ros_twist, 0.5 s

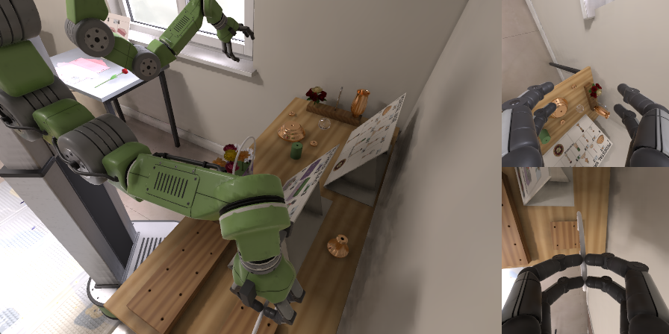R 554 -488 1032, 14 -9 -99, 83 -53 17, 1, tips 18 -10 130, 18 7 130, -18 7 130, -18 -10 131. L 514 532 1098, 53 41 -74, 58 46 67, 95, tips 18 56 147, 18 -55 147, -18 -55 147, -18 56 147. Base. Camera 507 -654 1535, 4 71 -70, 100 -3 2

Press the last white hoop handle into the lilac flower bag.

right_twist: {linear: {x: -0.001, y: 0.001, z: 0.003}, angular: {x: 0.00, y: 0.00, z: 0.00}}
right_gripper: {position: 0.000}
right_thumb: {thumb_x: 0.000, thumb_y: 0.000, thumb_z: 0.000}
right_index: {index_x: 0.000, index_y: 0.000, index_z: 0.000}
right_middle: {middle_x: 0.000, middle_y: 0.000, middle_z: 0.000}
right_ring: {ring_x: 0.000, ring_y: 0.000, ring_z: 0.000}
left_twist: {linear: {x: 0.000, y: 0.000, z: 0.000}, angular: {x: 0.00, y: 0.00, z: 0.00}}
left_gripper: {position: 0.095}
left_thumb: {thumb_x: 0.000, thumb_y: 0.000, thumb_z: 0.000}
left_index: {index_x: 0.000, index_y: 0.000, index_z: 0.000}
left_middle: {middle_x: 0.000, middle_y: 0.000, middle_z: 0.000}
left_ring: {ring_x: 0.000, ring_y: 0.000, ring_z: 0.000}
cmd_vel: {linear: {x: 0.000, y: 0.000}, angular: {z: 0.000}}
